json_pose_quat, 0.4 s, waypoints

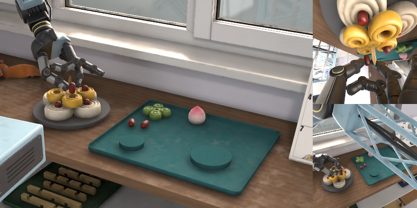R 697 134 117, -40 -64 -66, 81 -58 8, 14, tips 0 -12 176, 30 125 156, 0 25 180, -30 -25 119. Camera -548 -597 716, 85 31 -42, 35 -94 2
{"arm": {"position": [0.697, 0.134, 0.117], "rotation": [0.220, 0.818, 0.400, -0.350], "gripper": 0.014, "thumb": [0.000, -0.012, 0.176], "index": [0.030, 0.125, 0.156], "middle": [0.000, 0.025, 0.180], "ring": [-0.030, -0.025, 0.119]}}

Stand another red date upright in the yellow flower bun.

{"arm": {"position": [0.698, 0.136, 0.111], "rotation": [0.218, 0.819, 0.402, -0.347], "gripper": 0.000, "thumb": [0.000, -0.006, 0.174], "middle": [0.000, 0.019, 0.179]}}
